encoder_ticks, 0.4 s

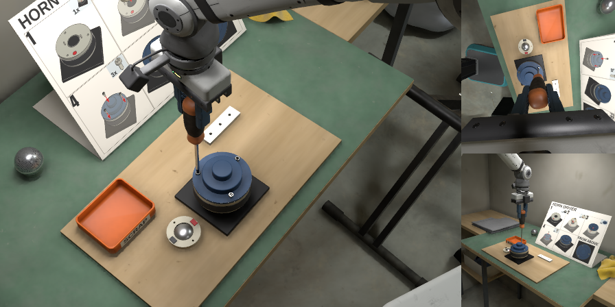R joints -32 29 99 0 52 104, 521 288 247, 0 0 -100, 95 31 0, 29. Torso joints 587. Camera 0 494 1014, 48 -24 -84, -45 -89 1
1684,2380,3170,2049,2642,3231,29,587

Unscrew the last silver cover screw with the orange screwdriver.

1686,2383,3171,2052,2638,2961,0,587
